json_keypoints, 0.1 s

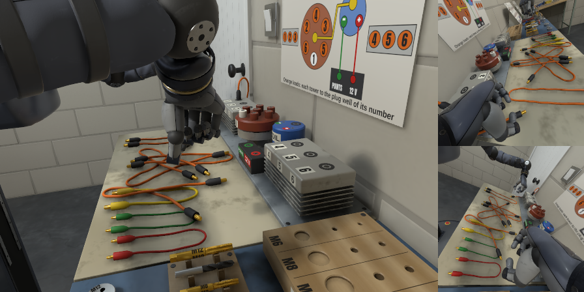R 390 -309 144, -16 6 -98, 34 94 0, 11, tips 17 28 106, 17 66 108, 6 43 74, -10 40 66, -21 39 59. L 481 232 62, -28 -15 -95, -44 90 -1, 12, tips 17 -28 107, 18 -66 108, 6 -44 74, -10 -40 66, -21 -39 60. Base. Camera 372 -721 321, 18 91 -37, 98 -21 -6
{"right": {"points": [409.8, -316.3, 261.9, 385.0, -323.8, 143.7, 395.7, -294.3, 143.8], "thumb": [17.1, 28.3, 106.0], "index": [17.3, 66.0, 108.1], "middle": [6.1, 43.3, 73.8], "ring": [-9.9, 40.5, 66.4], "little": [-20.9, 38.7, 59.4]}, "left": {"points": [514.8, 249.4, 176.0, 474.4, 246.0, 62.0, 488.4, 217.1, 62.4], "thumb": [17.1, -27.6, 106.6], "index": [17.8, -65.8, 107.9], "middle": [6.5, -43.7, 73.7], "ring": [-9.6, -40.1, 65.7], "little": [-21.3, -38.7, 59.7]}, "base": [0.0, 0.0, 0.000]}

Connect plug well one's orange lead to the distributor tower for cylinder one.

{"right": {"points": [409.9, -316.5, 261.8, 385.0, -324.1, 143.6, 395.8, -294.4, 143.6], "thumb": [17.2, 28.1, 106.0], "index": [17.0, 66.1, 108.1], "middle": [6.0, 43.3, 73.7], "ring": [-9.9, 40.6, 66.6], "little": [-20.6, 38.7, 59.4]}, "left": {"points": [524.1, 258.1, 135.4, 473.0, 246.9, 26.2, 487.1, 218.0, 27.3], "thumb": [17.2, -27.6, 106.6], "index": [17.8, -65.8, 108.0], "middle": [6.5, -43.7, 73.1], "ring": [-9.6, -40.0, 65.6], "little": [-21.1, -38.6, 59.7]}}
